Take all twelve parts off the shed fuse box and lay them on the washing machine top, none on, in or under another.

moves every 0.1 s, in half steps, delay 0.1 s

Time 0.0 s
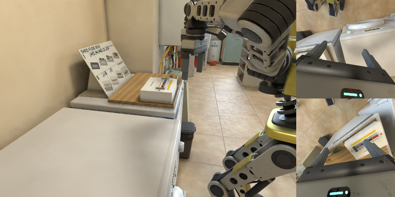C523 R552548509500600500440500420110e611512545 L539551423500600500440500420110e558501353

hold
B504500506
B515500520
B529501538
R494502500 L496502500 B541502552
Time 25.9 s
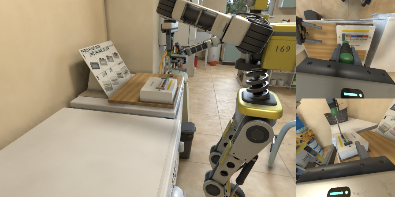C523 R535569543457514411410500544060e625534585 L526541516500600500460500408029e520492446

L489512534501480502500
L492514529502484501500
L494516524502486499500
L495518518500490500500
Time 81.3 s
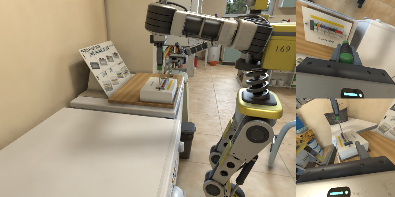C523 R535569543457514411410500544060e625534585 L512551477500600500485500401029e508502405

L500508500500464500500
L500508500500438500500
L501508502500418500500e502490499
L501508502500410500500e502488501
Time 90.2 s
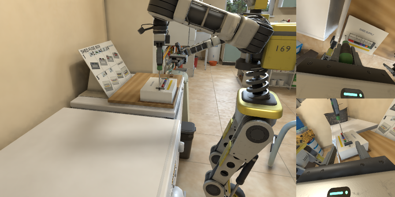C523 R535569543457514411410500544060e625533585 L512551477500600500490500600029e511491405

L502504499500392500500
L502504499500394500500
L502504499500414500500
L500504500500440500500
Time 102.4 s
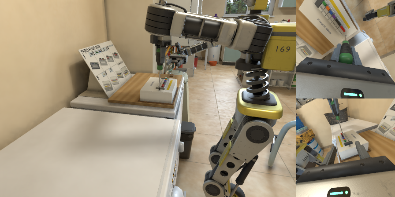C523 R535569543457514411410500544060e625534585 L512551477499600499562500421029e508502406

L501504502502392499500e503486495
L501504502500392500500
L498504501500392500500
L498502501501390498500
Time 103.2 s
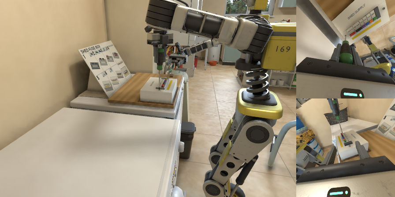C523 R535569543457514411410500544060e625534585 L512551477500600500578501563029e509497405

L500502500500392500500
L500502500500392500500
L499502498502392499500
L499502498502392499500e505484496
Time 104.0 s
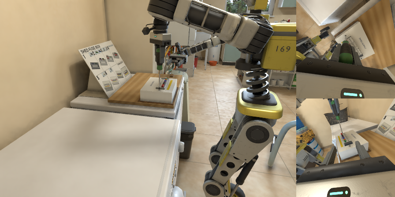C523 R535569543457514411410500544060e625534585 L512551477500600499436500577029e511491405

L500502500500442500500
L500502500500470500500
L500502500500490500500
hold
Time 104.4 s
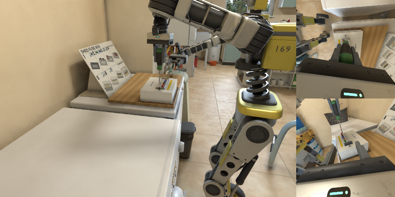C523 R535569543457514411410500544060e625534585 L512551477500600499413500549029e511490405

hold
L500498500
L500494500
L500490500
L500490500500504500500
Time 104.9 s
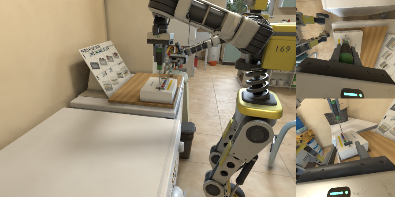C523 R535569543457514411410500544060e625534585 L512550477500600500413500549029e512490405

L500494500500520500500
L500498500500542500500
L498500501500570500500e498506501
L499500502500594500500
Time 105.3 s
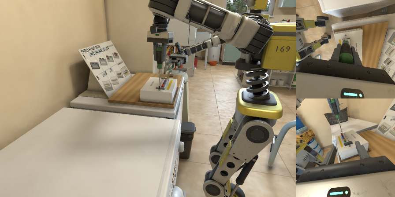C523 R535569543457514411410500544060e625534585 L512549477500600500425500566029e511490405

L499498502500604500500
L501500502500608500500
L501500502500608500500
L501500502500608500500
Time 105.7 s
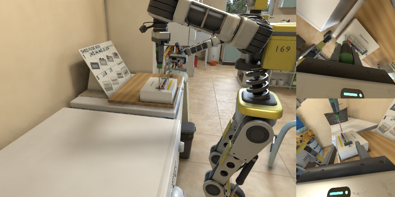C523 R535569543457514411410500544060e625534585 L512549477500600500492500600029e510494405

L501500502500606500500
L502500499500606500500e498508499
L502500499500608500500
L502498499500608500500
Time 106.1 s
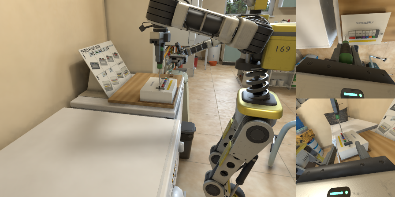C523 R535569543457514411410500544060e625533585 L512549477500600500565500576029e509496405

L502500499499608498500
L500500500499608498500
L500500500500608500500
L502500499500608500500
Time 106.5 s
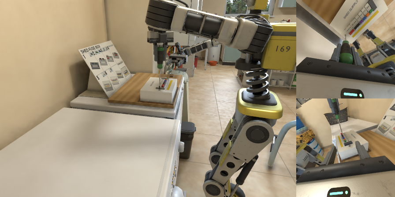C523 R535569543457514411410500544060e625534585 L512549477500600500599500517029e509499405

L502500499500608500500e499506502
L502500499500608500500
L502498499500608500500
L499500498500606500500
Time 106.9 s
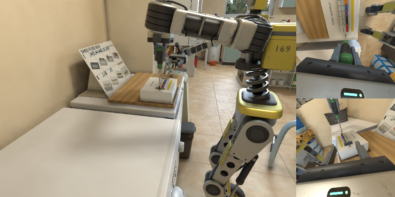C523 R535569543457514411410500544060e625533585 L512549477500600500575500434029e508502406

L499500498500606500500
L499500498499608498500
L499498498499608498500e499504498
L500500500500604500500
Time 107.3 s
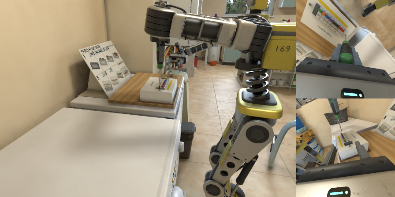C523 R535569543457514411410500544060e625533585 L512549477500600500516500401029e508504406

L500500500500584500500
L500500500500558500500
L498498501500530500500
hold
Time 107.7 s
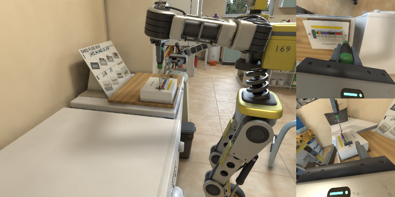C523 R535569543457514411410500544060e625534585 L512549477500600500453500412029e508505406

L500500500500502500500
hold
hold
L499504498
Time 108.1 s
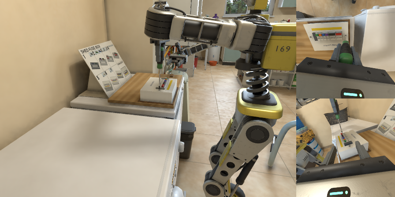C523 R535569543457514411410500544060e625534585 L512549477500600500451500413029e508505406

L499510498
L500512500
L500510500500498500500
L500506500500480500500
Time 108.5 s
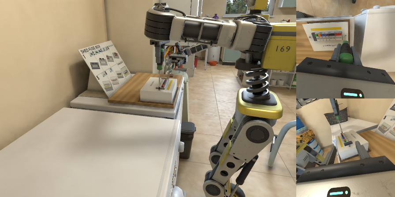C523 R535569543457514411410500544060e625533585 L512551477500600500452500412029e507506405

L500504500500458500500
L500504500500430500500
L501504502500406500500
L501504502498394501500e502486499
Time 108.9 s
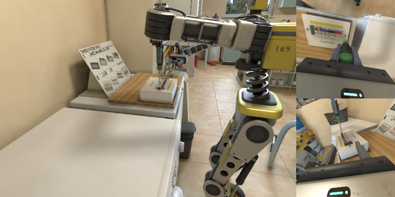C523 R535569543457514411410500544060e625534585 L512551477500600500479500402029e507506405

L501504502500390500500
L501504502500390500500
L501504502500390500500
L500504500500390500500
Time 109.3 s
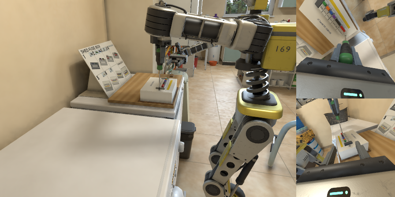C523 R535569543457514411410500544060e625534585 L512551477500600500562500421029e508503406

L500504500500392500500
L498504501500392500500
L498504501500390500500e502486501
L498504501500390500500
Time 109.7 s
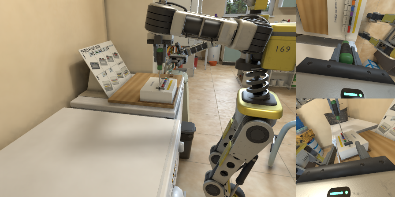C523 R535569543457514411410500544060e625534585 L512551477500600500599500488029e508501405

L500504500500392500500
L500504500500392500500
L500504500500390500500
L500504500500390500500e504484499
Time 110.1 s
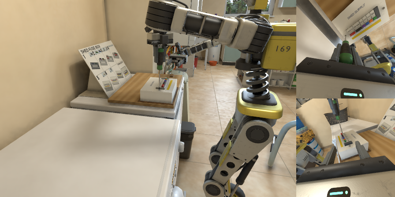C523 R535569543457514411410500544060e625534585 L512551477500600500578500562029e509499405

L498504501500390500500
L498504499500392500500
L498504499500392500500
L499504498500390500500
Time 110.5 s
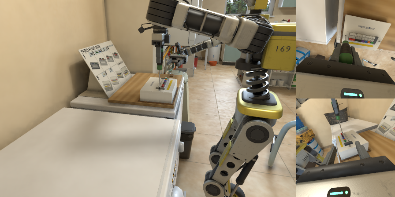C523 R535569543457514411410500544060e625534585 L512551477500600500510500599029e510496405

L499504498500390500500
L500504500500390500500e506482498
L500504500500394500500
L500504500501416502500
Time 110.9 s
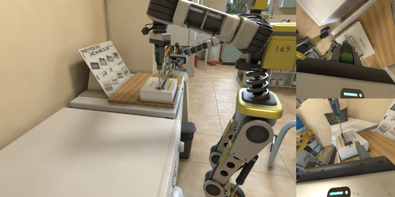C523 R535569543457514411410500544060e625534585 L511550477500600500436500577029e511492405

L500504500501440502500
L500504500500468500500
L500504500500488500500
hold
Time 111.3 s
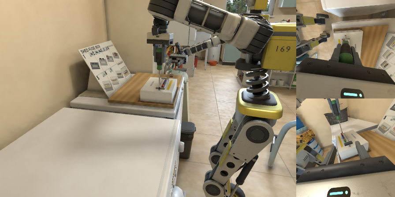C523 R535569543457514411410500544060e625534585 L512550477500600500413500549029e511491405

hold
L500500500
L500496500
L500492500
L500490500500504500500
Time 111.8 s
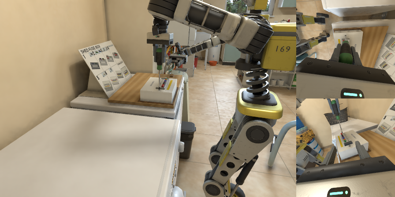C523 R535569543457514411410500544060e625534585 L512550477500600500413500549029e511491405

L500492500500520500500
L498496501500542500500
L498500501500570500500
L501500502500594500500
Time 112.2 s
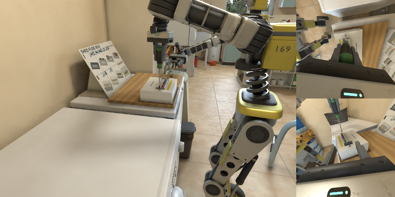C523 R535569543457514411410500544060e625534585 L511549477500600500425500567029e511492405

L501500502500604500500
L501500502500606500500e496510501
L501500502500608500500
L501500502500608500500
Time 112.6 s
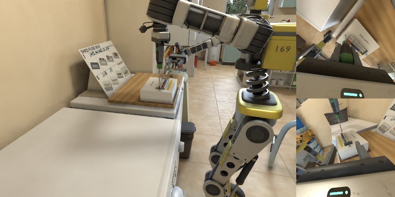C523 R535569543457514411410500544060e625533585 L512549477500600500482500598029e510494405

L500500500500608500500
L500500500500608500500
L502500499500608500500
L502500501500608500500
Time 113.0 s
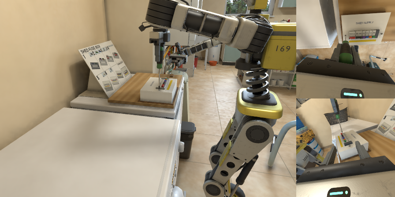C523 R535569543457514411410500544060e625533585 L512549477500600500565500576029e509498405

L502500501500606500500e498508501
L502498499500608500500
L502498499500608500500
L500500500499608498500
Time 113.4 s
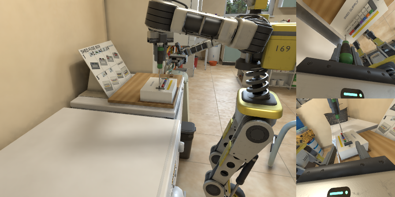C523 R535569543457514411410500544060e625533585 L512549477499600500600501507029e508501406

L500500500499608498500
L499500498500608500500
L501500498500608500500e499504498
L501500498500606500500
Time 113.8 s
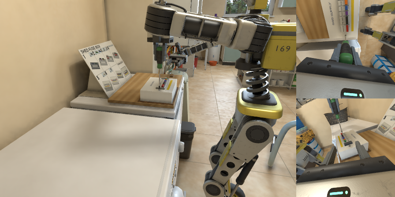C523 R535569543457514411410500544060e625533585 L512549477500600500575500434029e508503406

L500498500500606500500
L500500500500608500500
L500500500500608500500
L499500498500604500500
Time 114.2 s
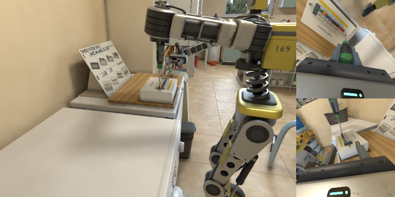C523 R535569543457514411410500544060e625533585 L512549477500600500516500401029e508505406

L499500498500584500500
L499500498498558501500
L500500500500530500500
L500498500500510500500
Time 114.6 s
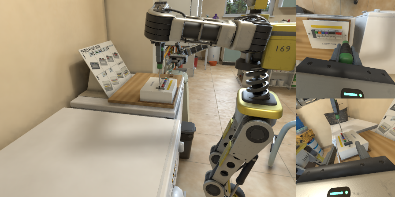C523 R535569543457514411410500544060e625533585 L512549477500600500453499412029e507507406

L500500500500502500500
hold
hold
L500502500
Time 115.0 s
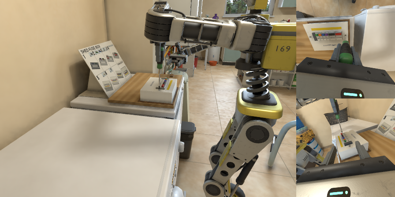C523 R535569543457514411410500544060e625533585 L512549477500600500451500413029e507507406

L500506500
L500510500
L500508500500496500500
L500504500500480500500
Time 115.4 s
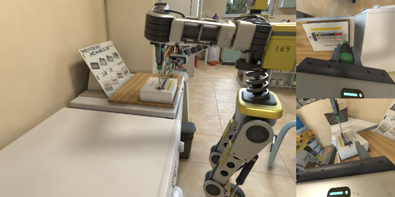C523 R535569543457514411410500544060e625533585 L512550477500600500452500412029e507508406

L501502502500460500500e501490498
L501502502500430500500
L501502502500406500500
L501502502500394500500
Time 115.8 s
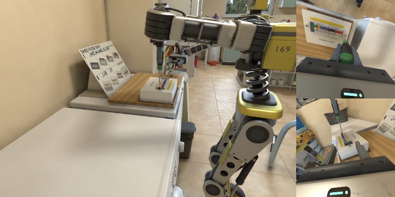C523 R535569543457514411410500544060e625534585 L512550477500600500498500400029e507506406

L501502502500392500500
L501502502500392500500
L501502502502392499500
L501502502502392499500
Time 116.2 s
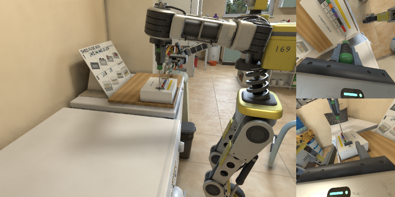C523 R535569543457514411410500544060e625534585 L512550477500600499570500428029e508504406

L501502502500392500500e502486499
L501502502500392500500
L500502500502394499500
L500502500502394499500
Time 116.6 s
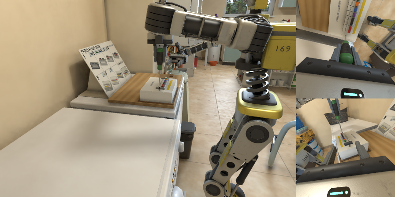C523 R535569543457514411410500544060e625533585 L512550477500600499599500490029e508502406

L500502500502392499500
L499502502500392500500
L498502501500392500500e504484499
L498502501502392499500
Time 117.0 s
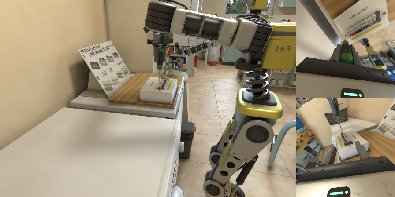C523 R535569543457514411410500544060e625534585 L512550477500600499571501570029e509499406

L500502500502392499500
L500502500500392500500
L500502500500392500500
L500502500500392500500
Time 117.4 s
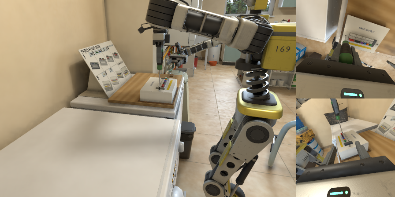C523 R535569543457514411410500544060e625534585 L512550477500600499499501600029e509497405

L500502500500392500500
L500502500500392500500e505482496
L499502498501398502500
L502502499501418502500
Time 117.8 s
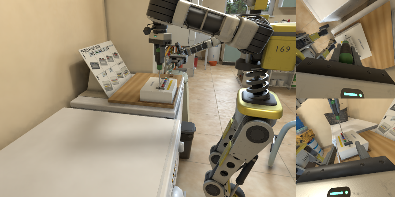C523 R535569543457514411410500544060e625534585 L512550477500600499429500571029e510494405

L500502500500442500500
L500502500500468500500
hold
hold
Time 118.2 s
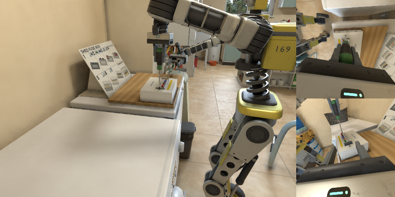C523 R535569543457514411410500544060e625534585 L512550477500600499412500548029e511492405

hold
L498500501
L498498501
L500494500
L500490500
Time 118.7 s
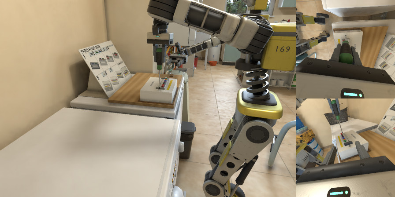C523 R535569543457514411410500544060e625534585 L512550477500600499412500548029e511493405

L500484500502506499500
L500478500502510499500
L501474502500514500500
L501472504498520501500
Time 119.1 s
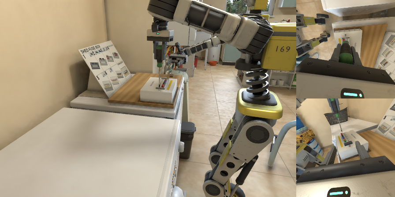C523 R535569543457514411410500544060e625534585 L512546477500600500416500554029e511491405

L502474508500526500500
L506478513500532500500
L509482518500536500500
L511486524500536500500
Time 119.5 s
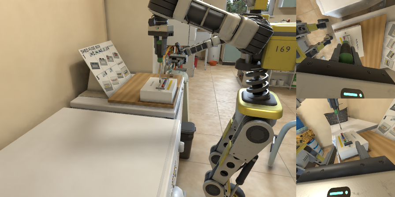C523 R535569543457514411410500544060e625534585 L513541479500600500428500569029e511490406

L513492530500536500500
L514498534500538500500
L516500533500538500500
L516500533500538500500
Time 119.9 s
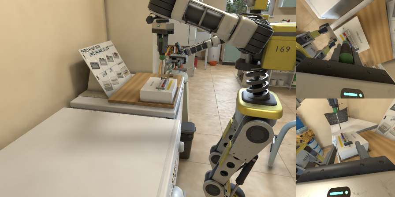C523 R535569543457514411410500544060e625534585 L515540485500600500449500586029e511490413

R499498498 L516500533502536499500
R499496496 L516500535500536500500
R500490494 L516500535500538500500
R499484490 L516500535500538500500
